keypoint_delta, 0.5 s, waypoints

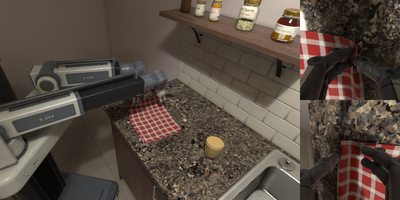R 69 671 908, 6 84 54, 47 45 -76, 36, tips 0 -27 146, 12 26 146, -12 26 147. L -89 700 864, -18 98 2, -34 -8 94, 0, tips 0 9 144, 12 -2 145, -12 -2 146. Camera 744, 1 61 79, 100 -2 0

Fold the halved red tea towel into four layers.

R494471416496523473495513456t500499500i500500500m500500500 Lt500471481i500521488m500524486
